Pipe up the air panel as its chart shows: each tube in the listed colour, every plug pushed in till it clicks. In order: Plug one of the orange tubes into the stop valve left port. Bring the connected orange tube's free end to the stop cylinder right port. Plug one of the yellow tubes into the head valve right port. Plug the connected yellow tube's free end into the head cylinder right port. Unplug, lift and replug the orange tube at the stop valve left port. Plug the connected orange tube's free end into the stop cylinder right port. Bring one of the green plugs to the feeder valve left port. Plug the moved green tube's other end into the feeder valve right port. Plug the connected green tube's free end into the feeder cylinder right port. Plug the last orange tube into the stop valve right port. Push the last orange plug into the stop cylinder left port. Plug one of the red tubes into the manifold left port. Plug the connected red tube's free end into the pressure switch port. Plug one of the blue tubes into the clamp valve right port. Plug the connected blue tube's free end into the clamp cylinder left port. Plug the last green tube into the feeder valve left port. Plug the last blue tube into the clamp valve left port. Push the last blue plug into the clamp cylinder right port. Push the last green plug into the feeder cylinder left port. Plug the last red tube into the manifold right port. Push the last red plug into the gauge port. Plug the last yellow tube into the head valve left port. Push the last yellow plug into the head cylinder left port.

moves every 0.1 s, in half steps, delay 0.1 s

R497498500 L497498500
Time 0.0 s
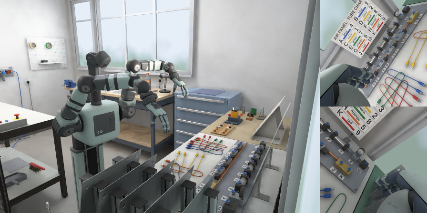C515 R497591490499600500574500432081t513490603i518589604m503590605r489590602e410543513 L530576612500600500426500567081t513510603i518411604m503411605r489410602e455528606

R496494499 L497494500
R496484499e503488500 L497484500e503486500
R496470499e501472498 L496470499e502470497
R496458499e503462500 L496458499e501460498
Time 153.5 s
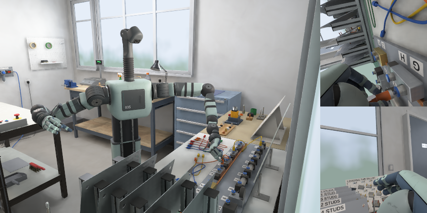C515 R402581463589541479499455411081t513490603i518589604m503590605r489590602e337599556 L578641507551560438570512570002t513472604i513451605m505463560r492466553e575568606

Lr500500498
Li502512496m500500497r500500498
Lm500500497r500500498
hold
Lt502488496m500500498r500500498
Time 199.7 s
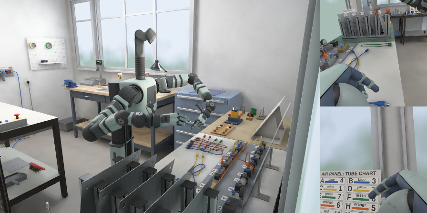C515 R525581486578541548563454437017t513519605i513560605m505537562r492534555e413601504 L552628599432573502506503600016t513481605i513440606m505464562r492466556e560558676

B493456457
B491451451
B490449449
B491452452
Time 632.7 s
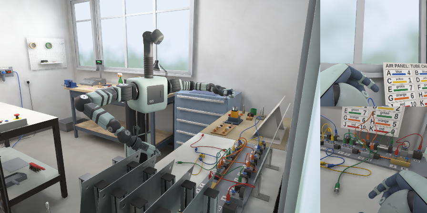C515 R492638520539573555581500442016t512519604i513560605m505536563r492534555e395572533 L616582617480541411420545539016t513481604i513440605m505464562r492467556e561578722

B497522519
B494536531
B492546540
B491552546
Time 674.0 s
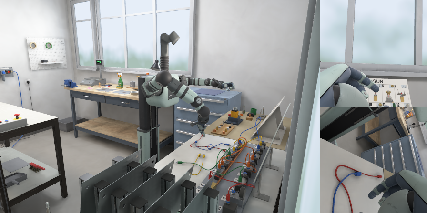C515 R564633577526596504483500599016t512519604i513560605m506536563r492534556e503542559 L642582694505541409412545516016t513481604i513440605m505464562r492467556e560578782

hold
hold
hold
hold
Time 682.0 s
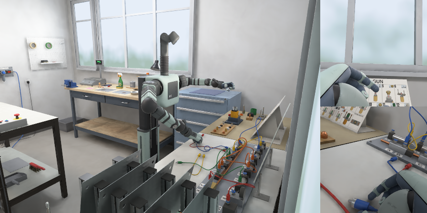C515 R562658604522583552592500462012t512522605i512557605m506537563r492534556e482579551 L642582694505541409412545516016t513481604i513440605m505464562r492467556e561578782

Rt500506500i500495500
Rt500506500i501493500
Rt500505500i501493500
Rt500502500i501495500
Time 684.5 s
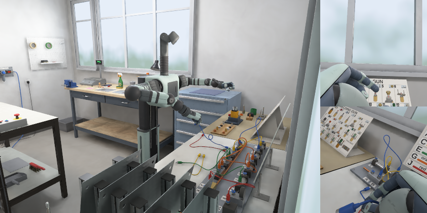C515 R558620592525586544594489468000t512535605i514545606m505536562r492534555e460562553 L642582694505541409412545516016t513481604i513440605m505464562r492467556e561578782

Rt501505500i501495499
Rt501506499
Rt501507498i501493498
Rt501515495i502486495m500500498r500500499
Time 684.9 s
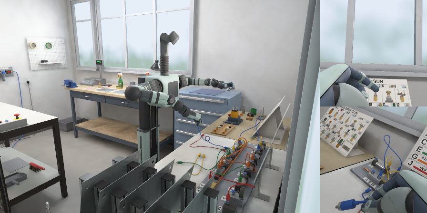C515 R558620592525586544594489468000t513536606i514544606m505536563r492534555e459562553 L642582694505541409412545516016t513481604i513440605m505464562r492467556e561578782

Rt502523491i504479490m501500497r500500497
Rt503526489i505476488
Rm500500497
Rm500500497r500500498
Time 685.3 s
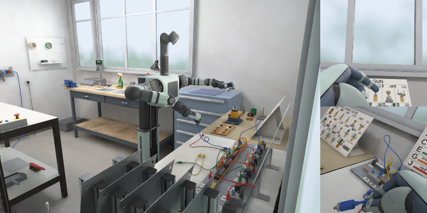C515 R558620592525586544594489468000t511537605i514543605m505537560r492534553e459562553 L642582694505541409412545516016t513481604i513440605m505464562r492467556e561578782

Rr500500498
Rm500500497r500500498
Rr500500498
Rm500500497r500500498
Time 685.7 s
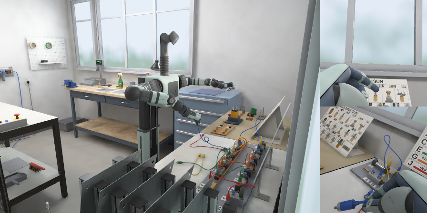C515 R558620592525586544594489468000t511537605i514543606m505537558r492534550e459562553 L642582694505541409412545516016t513481604i513440605m505464562r492467556e561578782

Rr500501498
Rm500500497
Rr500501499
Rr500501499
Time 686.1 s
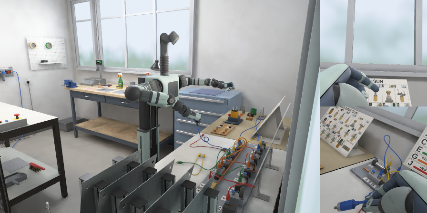C515 R558620592525586544594489468000t511537605i514543606m505537555r492535548e459562553 L642582694505541409412545516016t513481604i513440605m505464562r492467556e561578782

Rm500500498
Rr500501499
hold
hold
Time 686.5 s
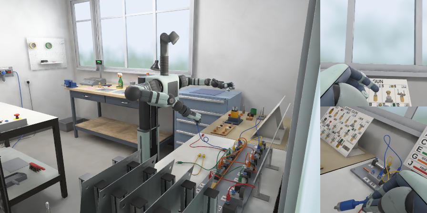C515 R558620592525586544594489468000t511537605i514543606m505538554r492536547e459562553 L642582694505541409412545516016t513481604i513440605m505464562r492467556e561578782

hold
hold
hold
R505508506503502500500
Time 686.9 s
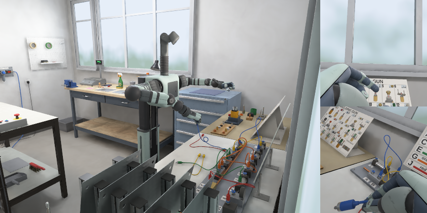C515 R558620592525586544594489468000t511537605i514543606m505538553r492536547e459562553 L642582694505541409412545516016t513481604i513440605m505464562r492467556e561578782

R517520513504506501500
R530534523509510502500
R540544530512512501500
R548554536513514503500
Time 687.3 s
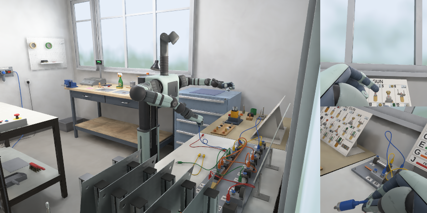C515 R565627596527584547592492461000t511537605i514543606m505538553r492536547e471562551 L642582694505541409412545516016t513481604i513440605m505464562r492467556e561578782

R554562541513516503500
R556568542514518501500
R549570538514518501500
R534570521510512500500e559558512
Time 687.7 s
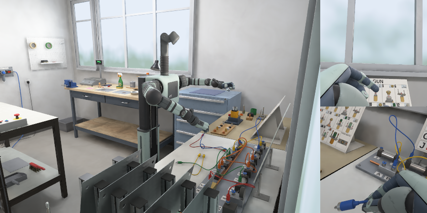C515 R576640604531580552587498451000t511537605i514543606m505538553r492536547e489566551 L642582694505541409412545516016t513481604i513440605m505464562r492467556e561578782

R518570506
R502562494
R494546491
R494530491
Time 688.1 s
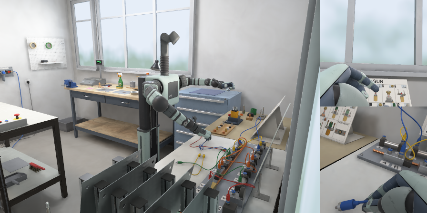C515 R579654605532578553585500448000t511537605i514543606m505538553r492536547e498577553 L642582694505541409412545516016t513481604i513440605m505464562r492467556e560578782

R496516495
R497506498
hold
hold
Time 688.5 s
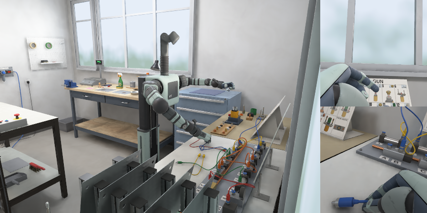C515 R579657604533578553585500448000t511537605i514543606m505538553r492536547e498580553 L642582694505541409412545516016t513481604i513440605m505464562r492467556e560578782

Rt504524489i505477488
Rt503515494i503486493m500500501r500499502
Rt502496499i500503499m500499504r500498505
Rt502487500i499515500m500499508r500499505
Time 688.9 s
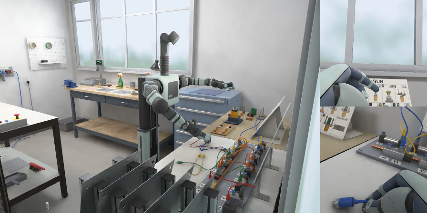C515 R579657604533578553585500448000t511537605i514543605m505537554r492535548e498580553 L642582694505541409412545516016t513481604i513440605m505464562r492467556e560578782

Rt502481499i499518500r500499505
Rt501485500i499514501r500500505
Ri499506500m500500502
Rr500500502
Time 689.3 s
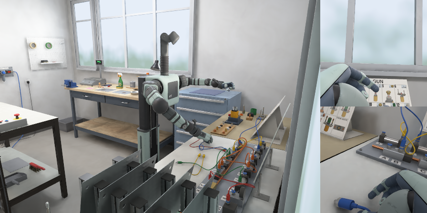C515 R579657604533578553585500448015t513520605i513560605m505536561r492534555e498580553 L642582694505541409412545516016t513481604i513440605m505464562r492467556e560578782

hold
hold
hold
Rt500501500
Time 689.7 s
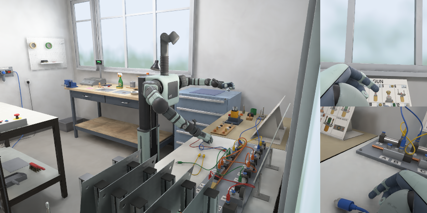C515 R579657604533578553585500448017t513518605i513560605m505536562r492534556e498580553 L642582694505541409412545516016t513481604i513440605m505464562r492467556e560578782

hold
hold
hold
hold
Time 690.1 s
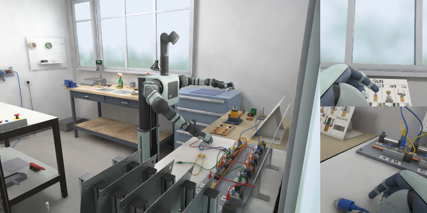C515 R579657604533578553585500448016t513519605i513560605m505536562r492534556e498580553 L642582694505541409412545516016t513481604i513440605m505464562r492467556e560578782

R491498508495500504500t499501500
R487498520490502507500t500507499i501494499r500500499
R495498529487502510500t500502500i500499500r500499500
R509498532486502509500t500504499i500497500
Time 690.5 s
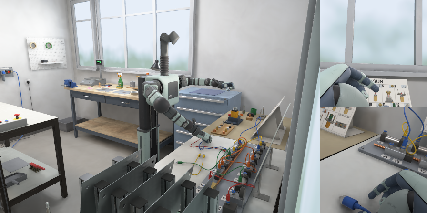C515 R577657607530582549585500447012t513522604i513557605m505536562r492534555e500579554 L642582694505541409412545516016t513481604i513440605m505464562r492467556e560578782

R512498524487502507500t500498500i500501500
R506498515492502504500
R501498506496502502500r500501500
hold
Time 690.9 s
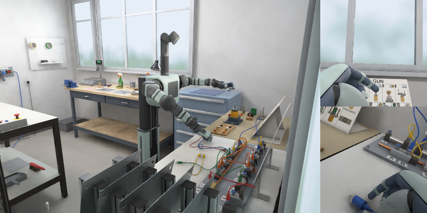C515 R580657611527587541584500446013t513522604i513558605m505536562r492533556e509577557 L642582694505541409412545516016t513481604i513440605m505464562r492467556e560578782

hold
hold
hold
hold
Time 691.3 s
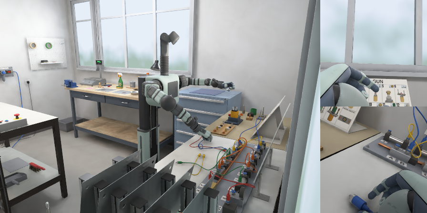C515 R580657611527587541584500446013t513521604i513558605m505536562r492534556e509577557 L642582694505541409412545516016t513481604i513440605m505464562r492467556e560578782

hold
hold
hold
R495500504499510502500t500499500
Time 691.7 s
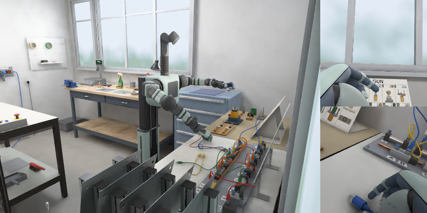C515 R580657611527587541584500446013t513521604i513558605m505536562r492534556e509577557 L642582694505541409412545516016t513481604i513440605m505464562r492467556e560578782

R492500507498522503500
R492500507498528503500e525516514
R494500508498528503500e527526518
R498500509496526505500e535536527
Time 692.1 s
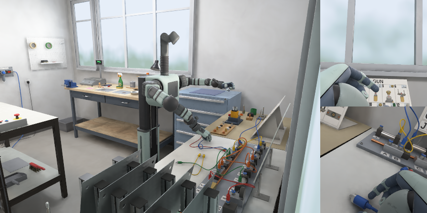C515 R579658612531588535574501433014t513521604i513558605m505536562r492534556e513579559 L642582694505541409412545516016t513481604i513440605m505464562r492467556e560578782

R504498508495526504500e540550536
R504498505497518500500
R502498501
hold
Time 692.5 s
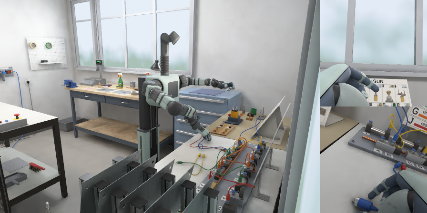C515 R580657614534589529564500423014t513520604i513558605m505536562r492534556e519587564 L643582694505541409412545516016t513481604i513440605m505464562r492467556e560578782

hold
hold
hold
hold
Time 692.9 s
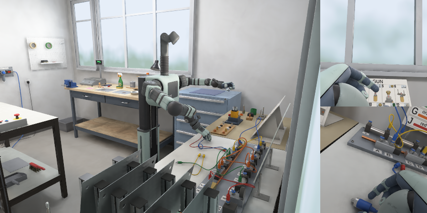C515 R580657614534590528564500423014t513520604i513558605m505536562r492534556e519587564 L642582694505541409412545516016t513481604i513440605m505464562r492467556e560578782

hold
hold
hold
hold
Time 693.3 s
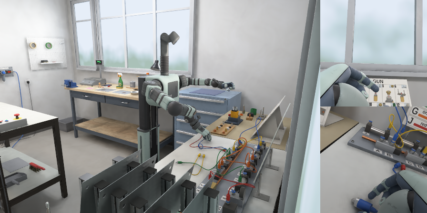C515 R580657614534590528564500423014t513520604i513558605m505536562r492534556e519587564 L642582694505541409412545516016t513481604i513440605m505464562r492467556e560578782

hold
R493500502499512502500i499501500
R492500504499522502500t500504500i499498500e537548544
R496500505500516500500t500505500i500497500e529530535
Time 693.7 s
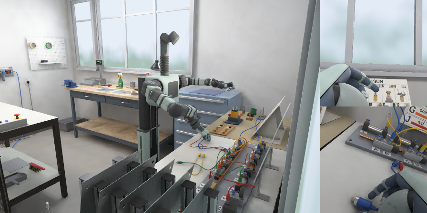C515 R579658614536590526558501418014t513521604i513558605m505536562r492534556e523593569 L642582694505541409412545516016t513481604i513440605m505464562r492467556e560578782

R499498502
Rt500504500i500497500
Rt500504500i500497500
Ri500497500
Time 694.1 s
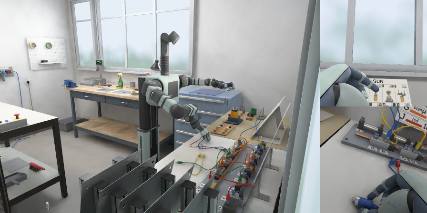C515 R580657614536590525556500417007t513526604i513555605m505536562r492534556e524594571 L642582694505541409412545516016t513481604i513440605m505464562r492467556e560578782

Rt500504500i500497500
Rt500504500i500497500
Rt500502500i500496500
Rt500505499i500495499r500500499
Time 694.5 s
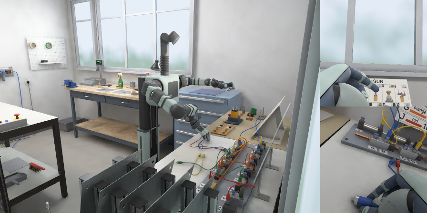C515 R580657614536590525556500417003t513529605i513553605m505536562r492534556e524594571 L642582694505541409412545516016t513481604i513440605m505464562r492467556e560578782

Rt501511496i502490496m500500498r500500497
Rt502516494i503485494m500500497
hold
R497496500t501516494i502485495m500500497r500500498
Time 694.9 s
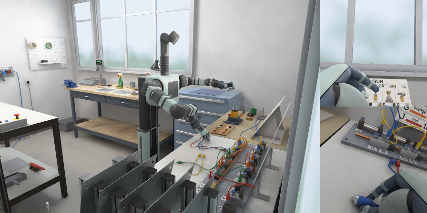C515 R580657614536590525556500417001t513531604i514551605m505536560r492534553e524594571 L642582694505541409412545516016t513481604i513440605m505464562r492467556e560578782

R497484498m500500497r500500498e514480501
R494468495501500498500r500500498e533438503
R490446490t502516494m500500497r500500498e544392506
R489428482e532374504
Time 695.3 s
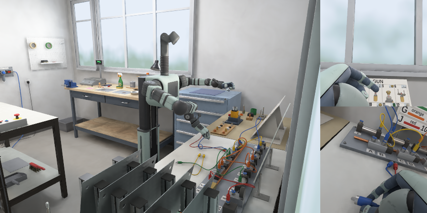C515 R579653613537589525556500417001t512531604i513551605m505537557r492534551e527588571 L642582694505541409412545516016t513481604i513440605m505464562r492467556e560578782

R485414476493496502500i503485494m500500498r500500498e520364507
R481406473486490505500m500500498r500501498e500362507
R477402470481486505500e483356515
R475404466475482506500e465356519
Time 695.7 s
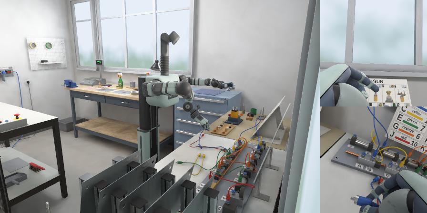C515 R576634607534592521559496420001t512531604i514551605m505537554r492535549e531559572 L642582694505541409412545516016t513481604i513440605m505464562r492467556e560578782

R477404465471480508500m500501499r500501499e447364520
R477404465471480508500e427376520
R477404465471480508500e411390520
R477404465472480507500e402418506
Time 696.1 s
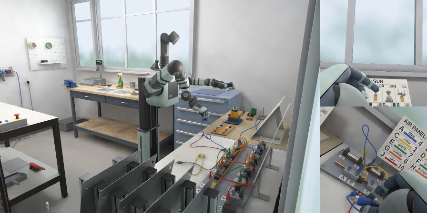C515 R571614599527596505571484431001t512531604i514551605m505538553r492536548e520529576 L642582694505541409412545516016t513481604i513440605m505464562r492467556e560578782

R477404467474480508500
R479404469474480508500
R480402470471480508500t503516494r500500499
R482400474471480508500
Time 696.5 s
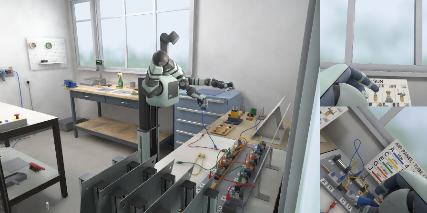C515 R567593592522597489581476447001t512531604i514551605m505538553r492536547e498515576 L642582694505541409412545516016t513481604i513440605m505464562r492467556e561578782

R485400483472480507500e431492495
R492400491472480507500e450494500
R507410500475482506500e477486517
R526424512478486506500e503478530
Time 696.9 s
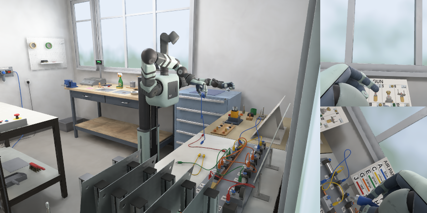C515 R565571588520594472589471466001t513530604i514551605m505538553r492536547e482512576 L642582694505541409412545516016t513481604i513440605m505464562r492467556e561578782

R546446522488492503500
R561468526
R559488525
R545498520
